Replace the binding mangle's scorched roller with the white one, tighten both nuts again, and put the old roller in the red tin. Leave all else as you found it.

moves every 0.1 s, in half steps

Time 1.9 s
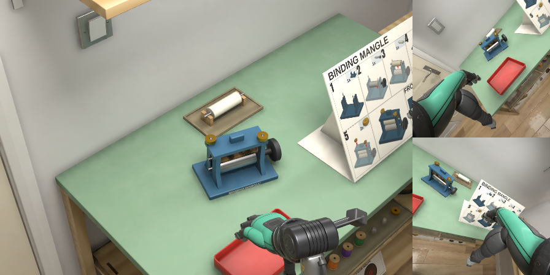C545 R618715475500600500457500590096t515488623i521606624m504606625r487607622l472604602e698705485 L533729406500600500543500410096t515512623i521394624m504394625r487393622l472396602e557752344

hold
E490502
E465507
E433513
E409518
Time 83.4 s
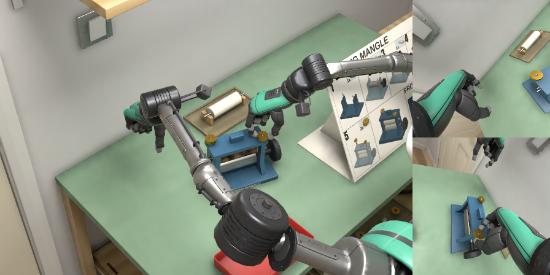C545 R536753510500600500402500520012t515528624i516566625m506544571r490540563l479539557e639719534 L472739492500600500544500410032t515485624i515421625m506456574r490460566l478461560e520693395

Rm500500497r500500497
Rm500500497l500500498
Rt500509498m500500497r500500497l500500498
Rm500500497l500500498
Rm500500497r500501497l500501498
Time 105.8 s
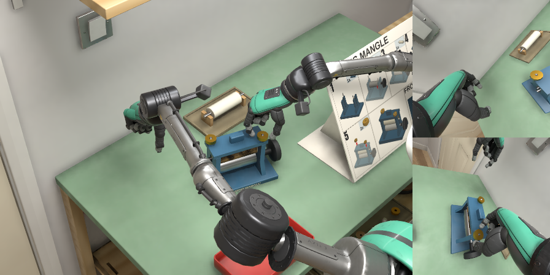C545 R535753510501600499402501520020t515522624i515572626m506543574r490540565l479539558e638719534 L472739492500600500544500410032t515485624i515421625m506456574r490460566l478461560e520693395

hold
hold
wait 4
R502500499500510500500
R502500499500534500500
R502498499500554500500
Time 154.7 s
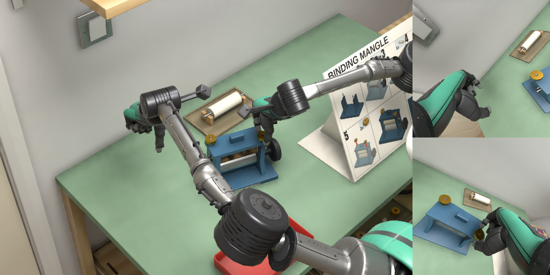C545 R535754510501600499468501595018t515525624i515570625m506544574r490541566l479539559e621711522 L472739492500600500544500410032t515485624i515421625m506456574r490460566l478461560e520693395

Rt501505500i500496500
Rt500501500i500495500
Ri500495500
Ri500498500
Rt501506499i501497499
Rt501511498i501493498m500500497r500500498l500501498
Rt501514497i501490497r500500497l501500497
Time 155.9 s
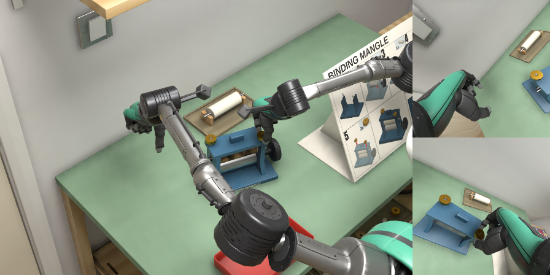C545 R535754510501600499468501595013t515527624i516566625m506544567r490541560l479540554e621711522 L472739492500600500544500410032t515485624i515421625m506456574r490460566l478461560e520693395

Rr500501498l500501499
hold
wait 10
R500500500500492500500
R500500500500480500500
R500500500500472500500
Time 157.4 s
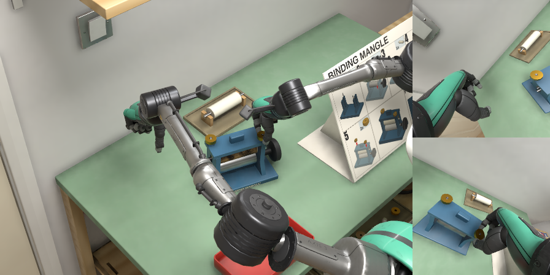C545 R535754510501600499462501592013t515527625i516566625m506544566r490541559l479541554e622711523 L472739492500600500544500410032t515485624i515421625m506456574r490460566l478461560e520693395

R501498502500468500500
R501498502500468500500i500495499
R501500502500468500500t499508498i500494499
R502500499498468501500t499509498i501493499m500500499r500501499l500500499
R502500499498470501500t498510497i501492498m500501498r500501498l500501498
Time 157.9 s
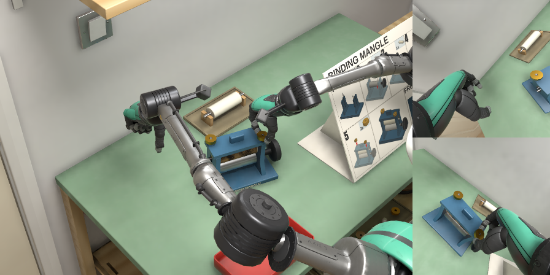C545 R536754510502600500437501578012t516528624i515565625m506544566r490542559l478541553e628712528 L472739492500600500544500410032t515485624i515421625m506456574r490460566l478461560e520693395

R500500500498470501500m500501498
R500500500500468500500t498511497i501490497m500501498r499501498
R501498502500468500500t499511497l500500499
R503498501498468501500t499513497i502489497
R503498501498468501500
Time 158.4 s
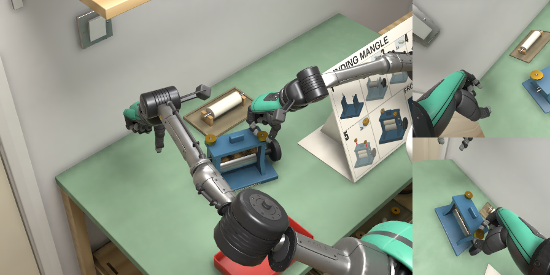C545 R536754510502600500418502557011t516528624i515565625m506545563r489543556l478542551e634714531 L472739492500600500544500410032t515485624i515421625m506456574r490460566l478461560e520693395

R500498500500468500500t499512497
R500500500500468500500
R500500500498468501500
R503498501498468501500
R503498501498468501500
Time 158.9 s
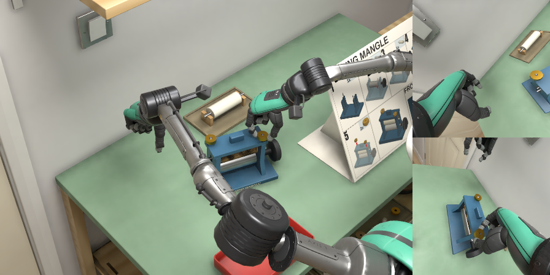C545 R536754510501600500405501530011t516529624i515565625m506545563r489543556l478542551e638717533 L472739492500600500544500410032t515485624i515421625m506456574r490460566l478461560e520693395

R500500500500476500500
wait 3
Rt499509498i501492498
Rt499503499i500497499
Rt500499500i500501500
Rt500499500i500501500
Rt500498500i500502500
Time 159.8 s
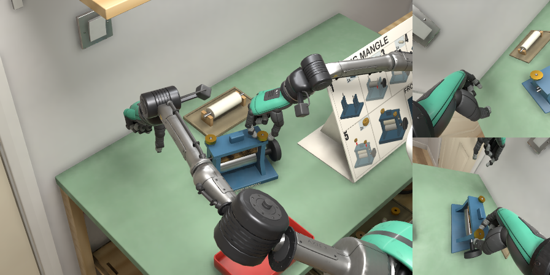C545 R536754510501600500402501520015t516526625i515567625m506545563r489543556l478542551e638718534 L472739492500600500544500410032t515485624i515421625m506456574r490460566l478461560e520693395

Rt500498500i500502500
Rt500496500i500504500
Ri500503500m500499503r500499502l500499501
Rm500499506r500498504l500500503
Rm500498507r500499503l501499503
Rm500499507r500499507l501498506
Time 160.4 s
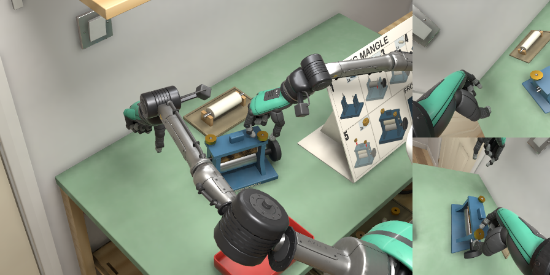C545 R536754510501600500402501520019t516523625i515570625m506544569r490541560l478541554e638718534 L472739492500600500544500410032t515485624i515421625m506456574r490460566l478461560e520693395

Rm500500502
Rm500500502l500500503
Rm500500502l500500502
Rr500500501
hold
hold
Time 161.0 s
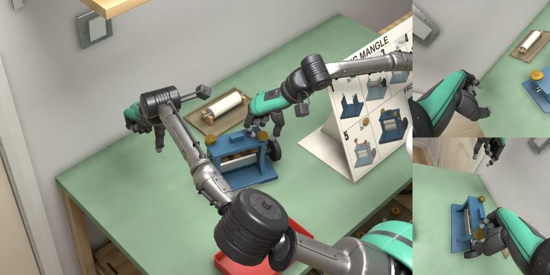C545 R536754510501600500402501520019t516523625i515571625m507543574r490541566l478539559e638718534 L472739492500600500544500410032t515485624i515421625m506456574r490460566l478461560e520693395

R500498500500514500500
R502500499500538500500
R502500499502556499500
R500498500502562499500
R500498500502564499500
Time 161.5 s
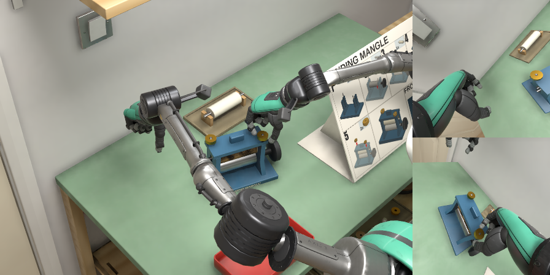C545 R536754510501600499418502557019t516523625i515571625m507543574r490541566l478539559e634715532 L472739492500600500544500410032t515485624i515421625m506456574r490460566l478461560e520693395

R500500500502564499500
R500500500502564499500
R502498499502564499500
R500498500502564499500
R499498498502550499500
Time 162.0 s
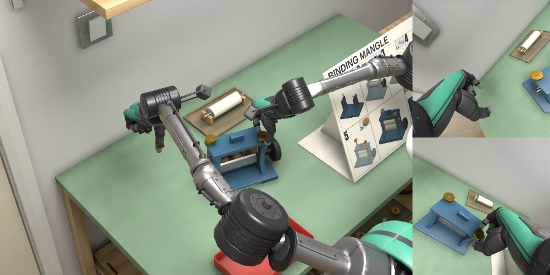C545 R536754510501600499463501593019t516523625i515571625m507543574r490541566l478539559e623711524 L472739492500600500544500410032t515485624i515421625m506456574r490460566l478461560e520693395

R501500497502524499500
R502500499
hold
hold
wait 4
Rt500505500i500496500
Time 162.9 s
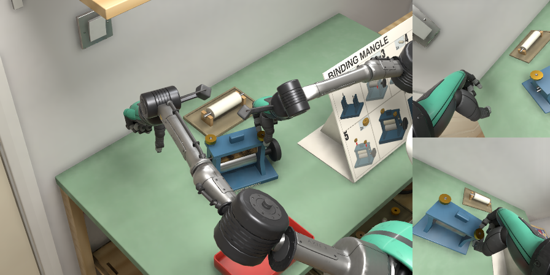C545 R536754510502600500468501595019t516523625i515571625m507543574r490541566l478539559e621711522 L472739492500600500544500410032t515485624i515421625m506456574r490460566l478461560e520693395

hold
Rt499505500i500496500
Rt499505500i500496500
Rt500503499i500498499
Rt501507498i501494498m500501499r500500498l501500499
Rt501511497i502490497m500500497r500500497l501500497
hold
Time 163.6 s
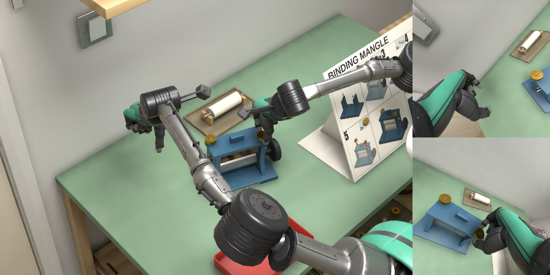C545 R536754510502600500468501595012t515528624i516567625m507544572r490541564l479539558e621711522 L472739492500600500544500410032t515485624i515421625m506456574r490460566l478461560e520693395

Ri501490498m500500497r500500497l501500497
Rm500500497r500500497
Rm500500497l501501498
Rm500500497r500501497l500500498
hold
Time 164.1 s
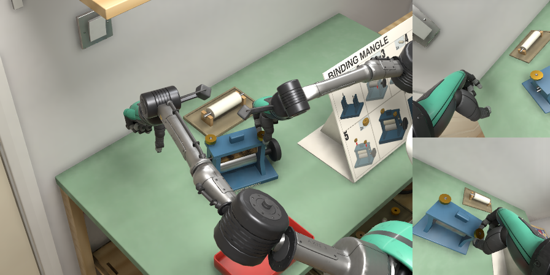C545 R536754510502600500468501595012t515528624i516566625m507543568r490541560l479540554e621711522 L472739492500600500544500410032t515485624i515421625m506456574r490460566l478461560e520693395

Rm500500497r500501497l500500498
hold
hold
Rm500501498r500501498l500501499
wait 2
Rm500501499r500501499l500501499
hold
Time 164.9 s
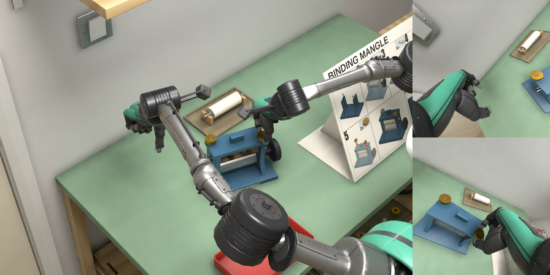C545 R536754510502600500468501595013t515528624i516566625m507545563r490543556l478541551e621711522 L472739492500600500544500410032t515485624i515421625m506456574r490460566l478461560e520693395

hold
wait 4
R500498500500486500500
R500498500500462500500
R503498501498444501500
R503500501498438501500t500512497i501490497
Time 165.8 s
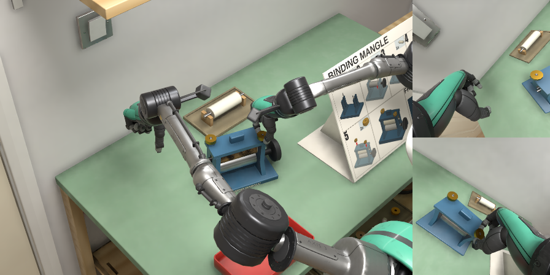C545 R536754510502600500447501585012t516529624i515566625m507545562r490543556l478541551e626711526 L472739492500600500544500410032t515485624i515421625m506456574r490460566l478461560e520693395

R502500499498436501500
R500498500498436501500
R500498500498436501500
R500498500498436501500
R503500501498436501500
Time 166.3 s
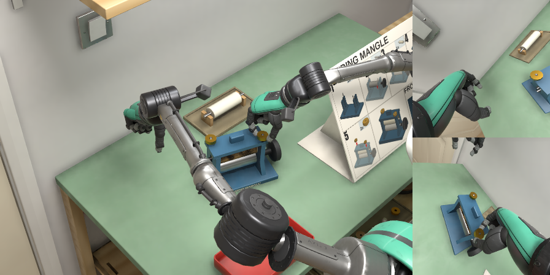C545 R536754510502600500409502541011t516529624i515566625m507545562r490543556l478541551e636716533 L472739492500600500544500410032t515485624i515421625m506456574r490460566l478461560e520693395

R503500501498450501500
R500498500
R500498500500494500500t498510497i502488497
hold
hold
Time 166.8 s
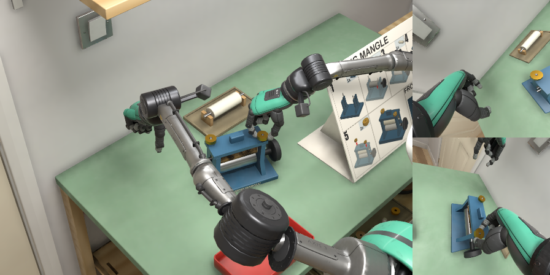C545 R536754510502600500402502520011t516529624i515566625m507545562r490543556l478541551e639718534 L472739492500600500544500410032t515485624i515421625m506456574r490460566l478461560e520693395

hold
hold
R500496500
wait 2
R500494500
hold
R502500499
R502500499
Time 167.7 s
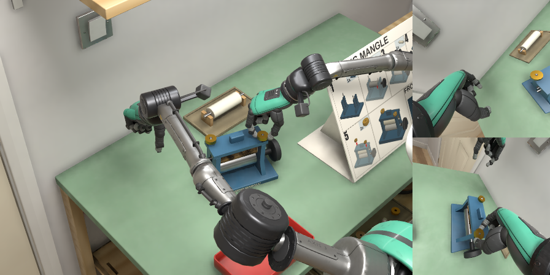C545 R536754510501600500402501520011t515529624i515565625m507545562r490543556l478541551e639718534 L472739492500600500544500410032t515485624i515421625m506456574r490460566l478461560e520693395

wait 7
Rt501511497i502490497
R500498500
hold
hold
hold
hold
hold
hold
Rt500507499i501494499
Rt500501500i500499500
Rt500499500i500501500
Rt500499500i500501500
Rt500498500i500502500
Rt500498500i500503500
Rt500498500i500502500
Rt500497500m500499503r500498502l500499502
Ri500501500m500498507r500499504l500499503
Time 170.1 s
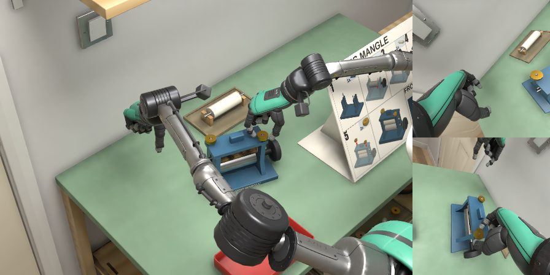C545 R536753510502600500402502520018t516524625i516569625m507544564r490542557l478541552e638718534 L472739492500600500544500410032t515485624i515421625m506456574r490460566l478461560e520693395

Rt499498500m500498507r500497505l501498506
Rm500499507r500499506l500500504
Rm499500505r500500504l500500502
Rr500501503l500500502
Rr500500502
Rm500501501r500500502
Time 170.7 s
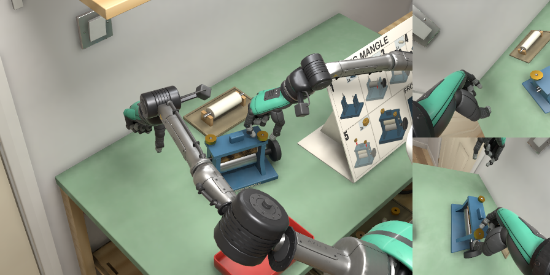C545 R536754510502600500402502520019t515523625i516571625m506543573r490541565l478540558e638718534 L472739492500600500544500410032t515485624i515421625m506456574r490460566l478461560e520693395

Ri499500500l500500502
Rr500500501
hold
Rl501499501
hold
R500500500500510500500
R500500500500534500500
R502500499502554499500
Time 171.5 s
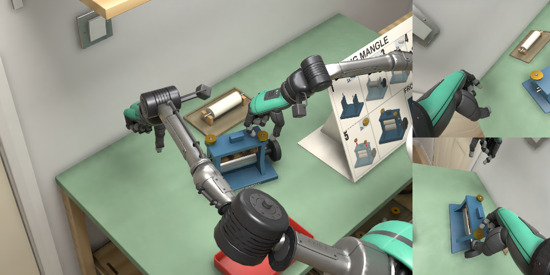C545 R536754510502600500403502526019t515523625i515571625m506544574r490540566l479539560e638717533 L472739492500600500544500410032t515485624i515421625m506456574r490460566l478461560e520693395

R502498499502562499500
R499498498502564499500
R500500500502564499500
R500500500502564499500
R499500498502564499500
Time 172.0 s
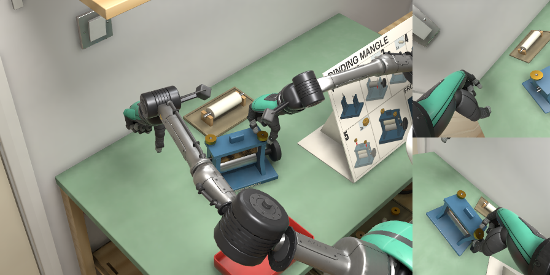C545 R536754510502600499437502577019t515523625i515571625m506544574r490540566l479539560e628712528 L472739492500600500544500410032t515485624i515421625m506456574r490460566l478461560e520693395

R499498498502564499500
R500498500502552499500
R500498500502528499500
R502500499500510500500
hold
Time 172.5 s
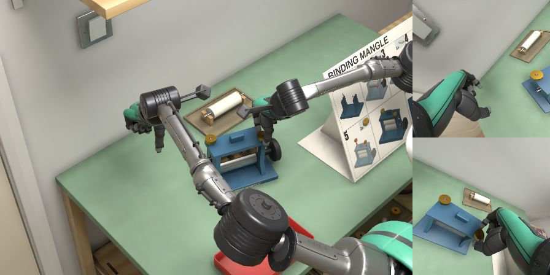C545 R535754510502600499469501595019t515523625i515571625m506544574r490540566l479539560e621710522 L472739492500600500544500410032t515485624i515421625m506456574r490460566l478461560e520693395

hold
hold
R500500500
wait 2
Rt500505500i500496500
Rt500506500
Ri500495500
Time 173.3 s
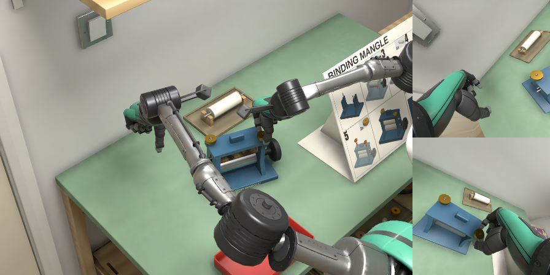C545 R536754510502600499469501595015t515526625i515568625m506544574r490540566l479539560e621711522 L472739492500600500544500410032t515485624i515421625m506456574r490460566l478461560e520693395

Rt500500499i500495500
Rt500501500i500499500
Rt500506499i500496499l500500499
Rt500511498i501492498m500500497r500500497l500500498
Rt501513497i502489497l501500497
Rm500500497r500500497
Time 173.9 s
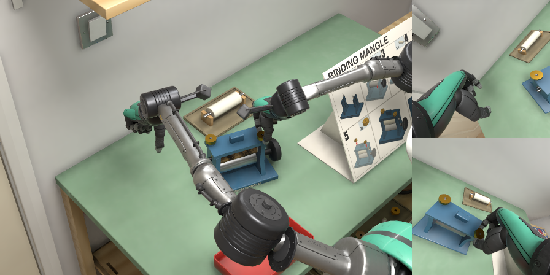C545 R536754510502600499469501595012t515528624i516566625m506544571r490540563l479539557e621711522 L472739492500600500544500410032t515485624i515421625m506456574r490460566l478461560e520693395

Rt501513497i501489497m500500497r500500497l501501497
Ri501489497m500500497r500500497
Rm500500497r500500497l500500498
Rm500500497r500500497l500500498
hold
Rm500500497r500501497l500501498
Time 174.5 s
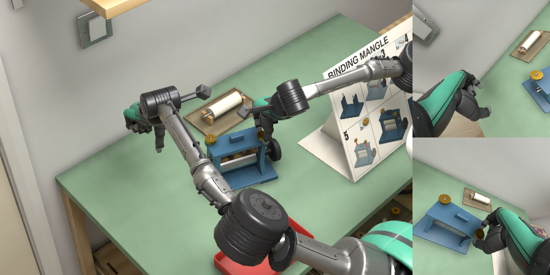C545 R536754510502600499469501595012t515528625i515566625m506544566r491540559l479540553e621711522 L472739492500600500544500410032t515485624i515421625m506456574r490460566l478461560e520693395

hold
hold
Rm500501498r499501499l500501499
hold
hold
Rr500502499l500501499
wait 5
R501498502500490500500
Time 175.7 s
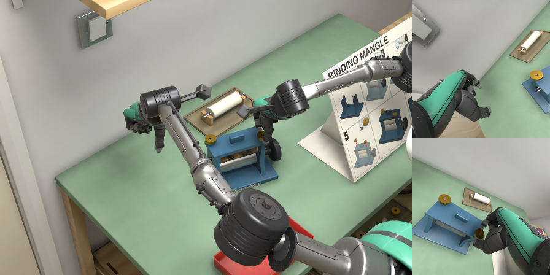C545 R536754510502600499468501595013t515528625i515566625m506545563r490543556l478542551e621711522 L472739492500600500544500410032t515485624i515421625m506456574r490460566l478461560e520693395

R501498502500466500500
R500498500500446500500
R500498500498438501500
R501498502498436501500
R503498501498434501500
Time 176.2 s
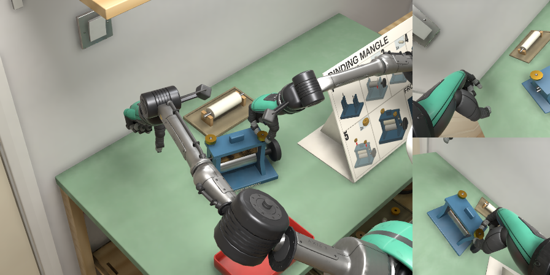C545 R536754510503600500427502568012t517528625i515565625m506545563r490544556l478542551e630712529 L472739492500600500544500410032t515485624i515421625m506456574r490460566l478461560e520693395

R502500499498434501500
R500500500498436501500
R500498500498436501500
R502498499499446503500t498511497i502489497
R500498500499470503500
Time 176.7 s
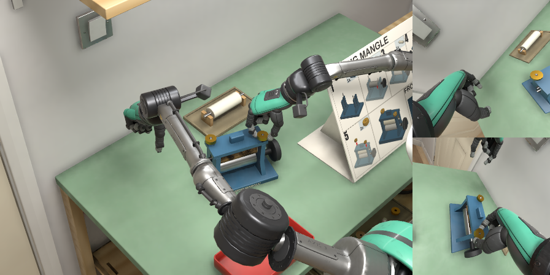C545 R536754510502600501402501522011t516529625i515566625m506545563r490544556l478542551e638717534 L472739492500600500544500410032t515485624i515421625m506456574r490460566l478461560e520693395

hold
hold
R500498500500500500500
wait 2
R500496500
hold
R500496500
R500494500
hold
R500500500
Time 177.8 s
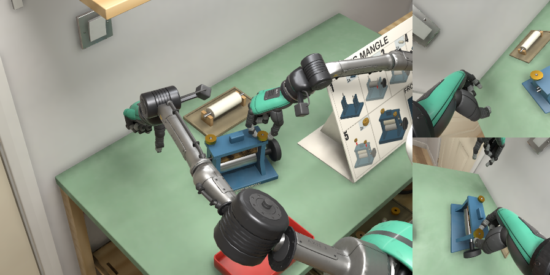C545 R536753510502600500402502520011t516529625i515565625m506545563r490544556l478542551e638718534 L472739492500600500544500410032t515485624i515421625m506456574r490460566l478461560e520693395

Rt498512497
hold
hold
hold
hold
hold
hold
hold
Rt500512496
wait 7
Rt500508498i501493498
Rt500502500i500498500
Rt500499500i500501500
Rt500499500i500501500
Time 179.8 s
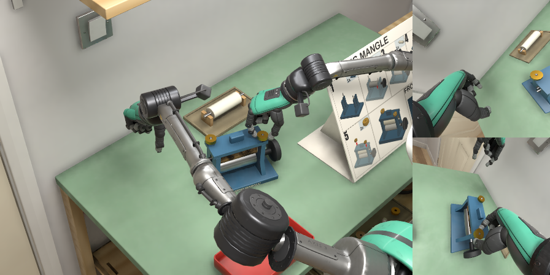C545 R536753510501600500402501520014t516527624i515567625m506545563r490544556l478542551e638718534 L472739492500600500544500410032t515485624i515421625m506456574r490460566l478461560e520693395

Rt500498500i500502500
Rt500498500i500503500
Rt500497500i500503500
Rm500499503r500498502l500499502
Rm500499506r500499504l500499503
Ri500501500r500498507l501498506
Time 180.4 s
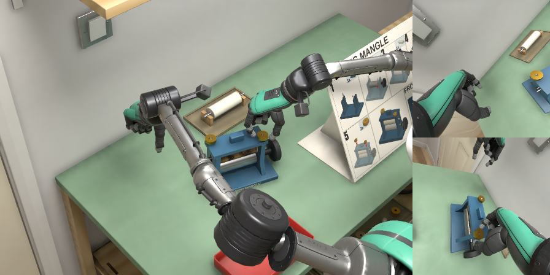C545 R536753510502600500402501520018t516524624i515570625m506544567r490542559l478541553e638718534 L472739492500600500544500410032t515485624i515421625m506456574r490460566l478461560e520693395

Rt500499500m500500506r500500505l500499504
Rm500500502r500500502l500500503
Rm500500502r500500502l500500502
Rm500500502
Rr500500502
Rm500500502r500500502l500500501
Rm500500502
Rm500500502r500499502l501499501
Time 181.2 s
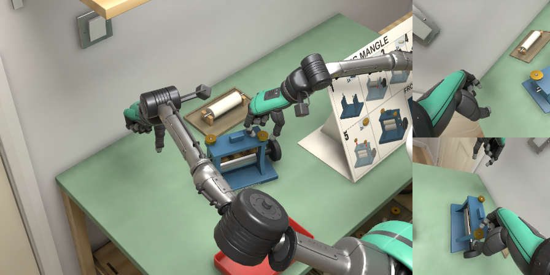C545 R536754510502600500402501520019t516523624i515571625m506543574r490541566l479539559e638718534 L472739492500600500544500410032t515485624i515421625m506456574r490460566l478461560e520693395

Rr500499501l501499501
hold
R502500499500508500500
R502500499500530500500
R499500498502552499500
R499498498502562499500
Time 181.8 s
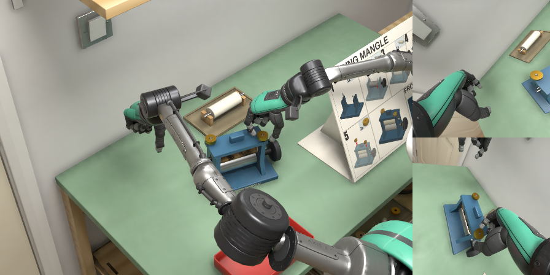C545 R536754510502600500411502545019t516523624i515571625m506543574r490540566l479539560e636716533 L472739492500600500544500410032t515485624i515421625m506456574r490460566l478461560e520693395

R500498500502564499500
R500500500502564499500
R500500500502564499500
R500498500502564499500
R500498500503564501500
